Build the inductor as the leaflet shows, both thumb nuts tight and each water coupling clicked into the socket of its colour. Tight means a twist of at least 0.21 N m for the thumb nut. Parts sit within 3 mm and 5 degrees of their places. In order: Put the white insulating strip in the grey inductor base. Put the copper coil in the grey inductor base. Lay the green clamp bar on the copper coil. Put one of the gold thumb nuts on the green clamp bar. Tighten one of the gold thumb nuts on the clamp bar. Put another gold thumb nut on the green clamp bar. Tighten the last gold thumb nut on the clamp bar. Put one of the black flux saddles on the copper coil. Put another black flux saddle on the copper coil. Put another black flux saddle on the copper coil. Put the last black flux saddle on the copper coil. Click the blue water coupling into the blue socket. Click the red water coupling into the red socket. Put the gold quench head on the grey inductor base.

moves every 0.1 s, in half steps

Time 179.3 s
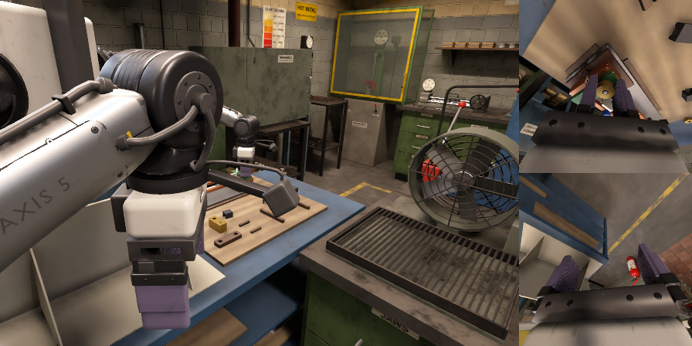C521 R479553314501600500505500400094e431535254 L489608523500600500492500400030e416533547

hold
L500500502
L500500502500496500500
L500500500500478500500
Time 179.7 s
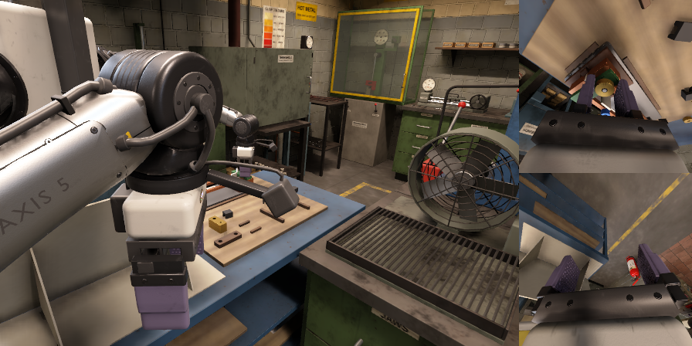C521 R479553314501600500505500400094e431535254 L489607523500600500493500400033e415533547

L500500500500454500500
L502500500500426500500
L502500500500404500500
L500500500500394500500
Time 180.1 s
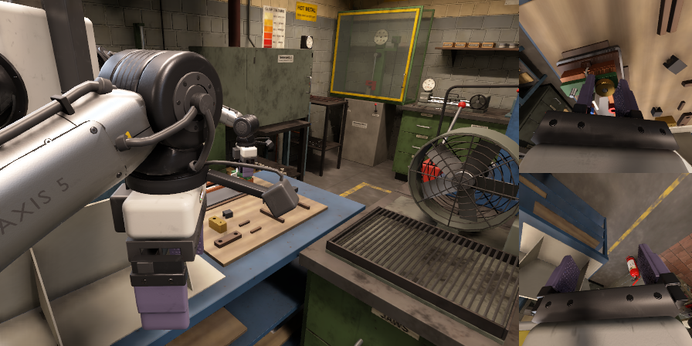C521 R479553314501600500505500400094e431535254 L489607523500600500544500410033e415534547

L498500500500394500500e500496500
L500500500500392500500
L502498500500392500500
L498500496498392500500
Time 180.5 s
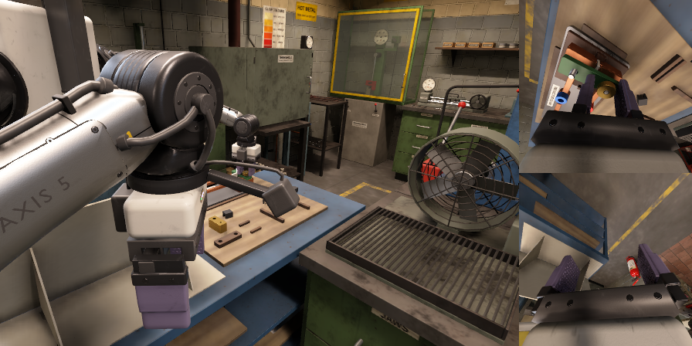C521 R479553314501600500505500400094e430534254 L489607524500600500595500470033e415534547

L498502492498392500500
L500500498500392500500
L500500502500394500500
L500500500500394500500
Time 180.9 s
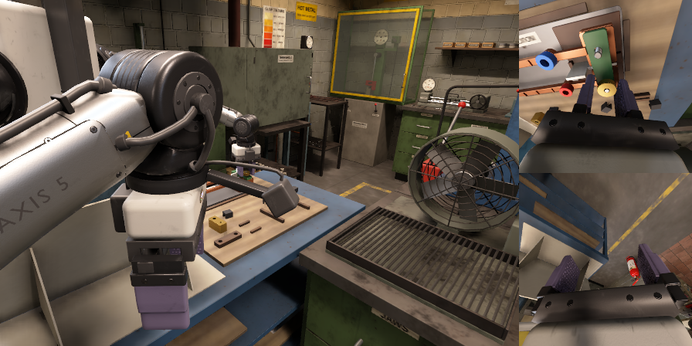C521 R479553314501600500505500400094e430534254 L488607523501600500587500548033e415535547

L498502500500392500500
L500502500500392500500
L500500500500394500500e502498500
L500500500500394500500
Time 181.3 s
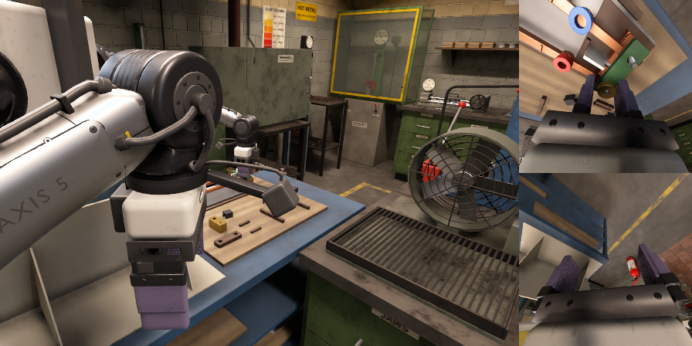C521 R479553314501600500505500400094e430534254 L488607522501600500525500597033e415535547

L502498500500392500500
L502500500500392500500
L500500500500392500500
L500500500500394500500
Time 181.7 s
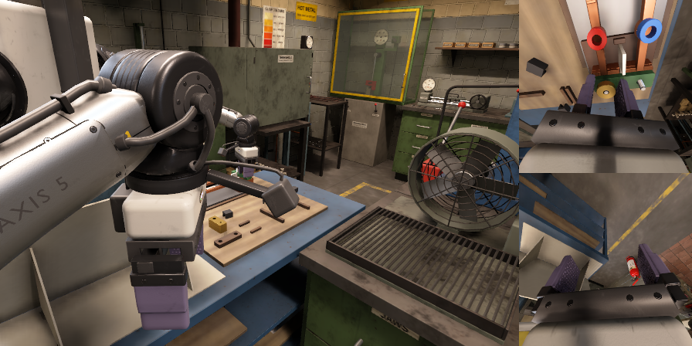C521 R479553314501600500505500400094e430534254 L488607522500600501447499585033e414536547

L500498500500394500500
L500500500500392500500
L500500500500392500500e500498502
L500500500500392498500
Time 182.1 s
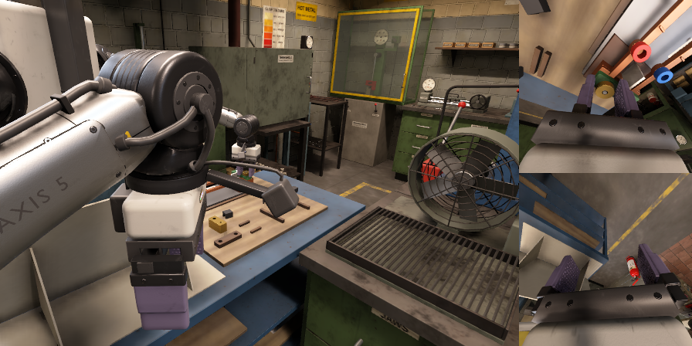C521 R479553314501600500505500400094e430535254 L488607522500600501402499520033e414537547

L500498502500392498500
L500500500500394500500
L500500500500398500500
L500500500500416500500
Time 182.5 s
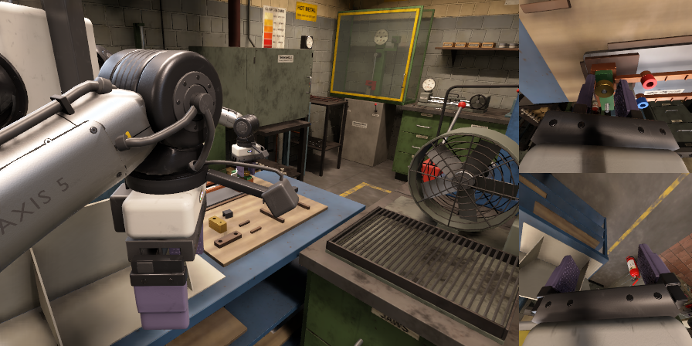C521 R479553314501600500505500400094e431535254 L489607522500600501417500444033e414538547

L500500502500440500500
L500502500500466500500
L500500500
hold
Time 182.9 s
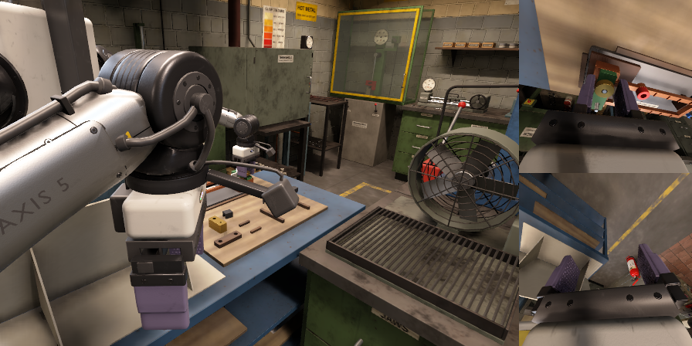C521 R479553314501600500505500400094e431535254 L489607522499600501437500422033e414538546

L500500500500502500494
L500500500
hold
L500500500500500500494
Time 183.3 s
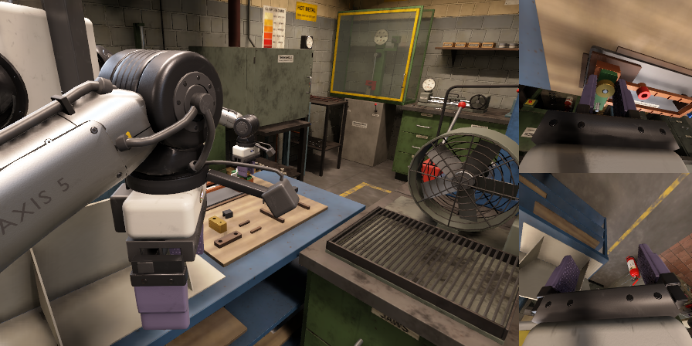C521 R479553314501600500505500400094e431535254 L489607523499600501437500423028e414538546

L498500498500500500494
hold
L498500498500500500494
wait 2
L498500498500522500500
L498498498500548500500
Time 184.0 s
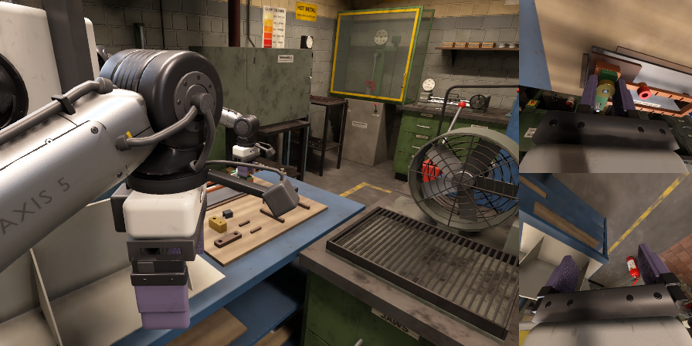C521 R479553314501600500505500400094e431535254 L489607523500600501432500427027e414538546

L498498498500576500500
L498498498498598500500
L498498498498608500500
L498498498500608500500
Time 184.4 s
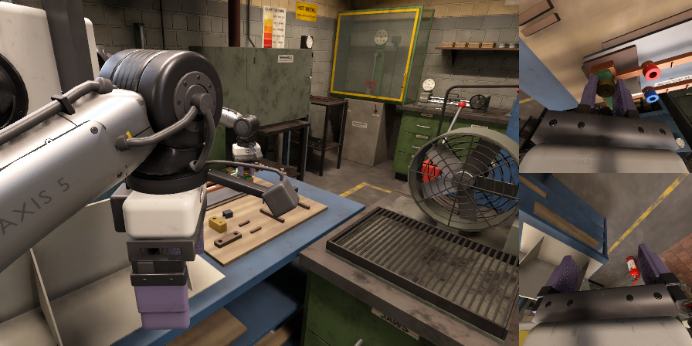C521 R479553314501600500505500400094e431535254 L489607522500600500401500485027e414538547

L498498498500608500500e504488502
L498498498500610502500
L498498496500610502500
L498498496500608500500
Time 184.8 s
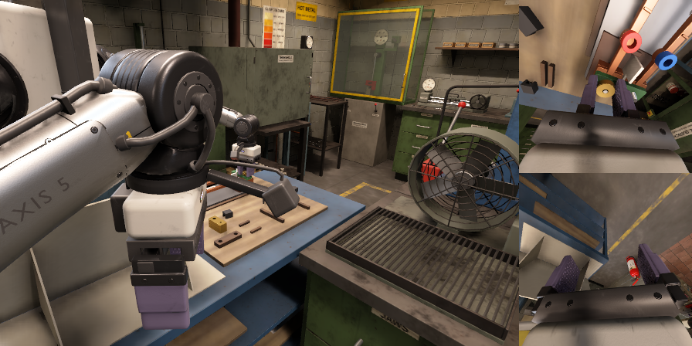C521 R479553314501600500505500400094e431535254 L488607522500600501421500561027e414536547

L498498496500608500500
L498498496500610500500
L498498496500610502500
L496498496500610502500
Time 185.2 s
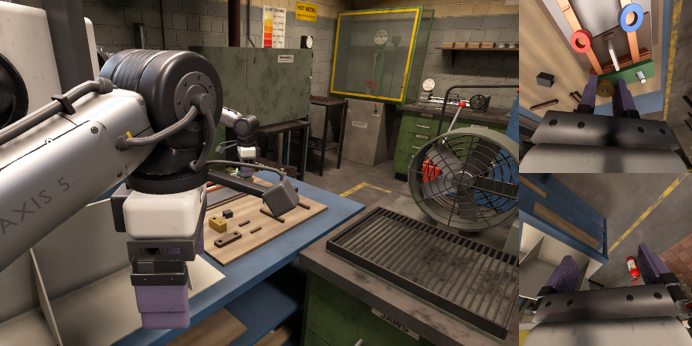C521 R479553314501600500505500400094e431535254 L488607523501600501489499599027e415536547

L496498496500610502500
L498498498500610500500
L500498496498610500500
L502500494498610500500
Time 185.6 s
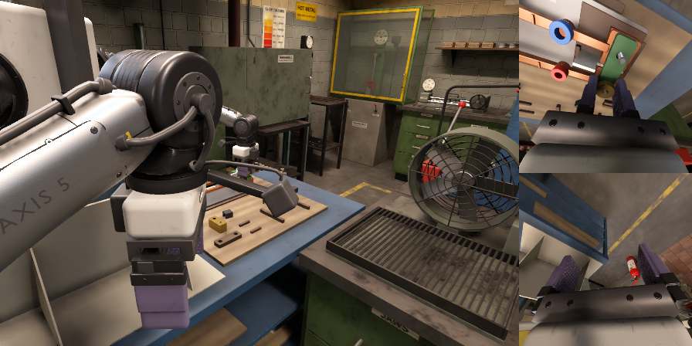C521 R479553314501600500505500400094e431535254 L488607523501600500565500576027e414535547

L500500494500610500500e506492500
L498502494500610500500
L498502496500610500500
L498502498500610500500
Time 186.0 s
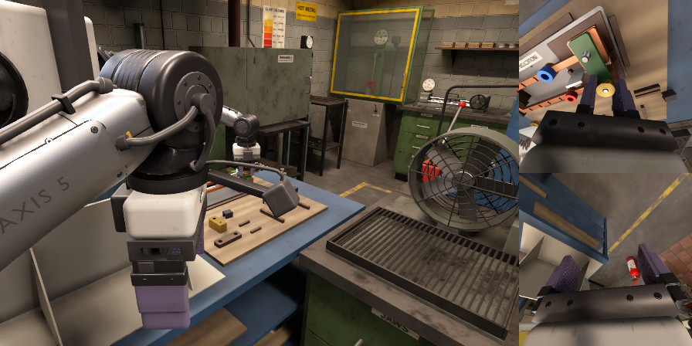C521 R479553314501600500505500400094e430535254 L489607523500600500600500506028e415534547

L498502498500610500500
L498500500500608500500
L500500500500608500500
L500502500500610500500
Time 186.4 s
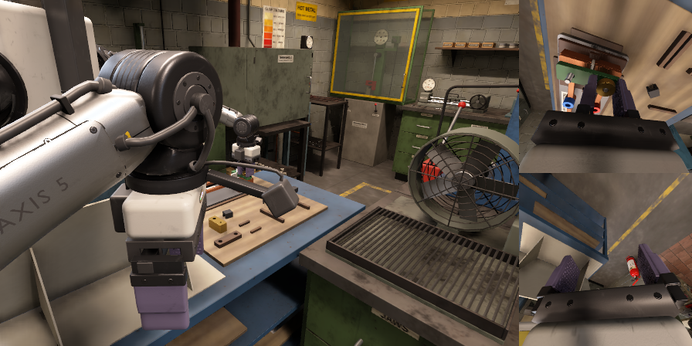C521 R479553314501600500505500400094e430535254 L488607523499600500573500431027e415534547

L502500500500608500500
L502500500500606500500
L502500498500586500500
L502500498500562498500
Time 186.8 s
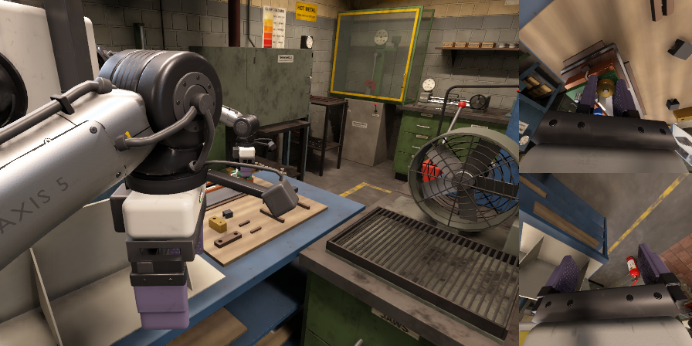C521 R479553314501600500505500400094e430535254 L489607523499600500507500400028e416534547

L500500498500534500500
L498500496500512500500
hold
L500500496
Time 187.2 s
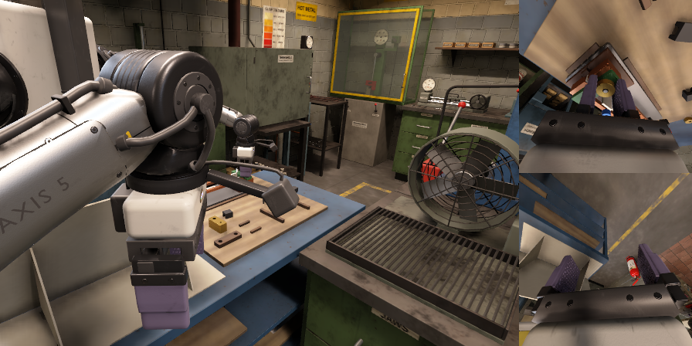C521 R479553314501600500505500400094e430535254 L489607523500600501492501400027e415534547

hold
hold
L500500496498500500514
L500500496498500500506
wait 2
L500500498
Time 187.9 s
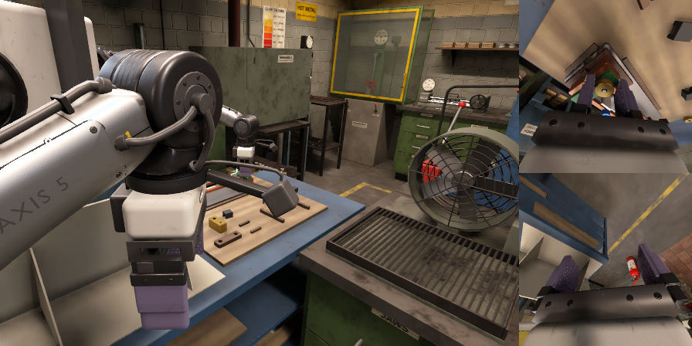C521 R479553314501600500505500400094e430535254 L489607522500600500491500400033e415534547

hold
L500500502500486500500
L498500502500466500500
L498500500500440500500
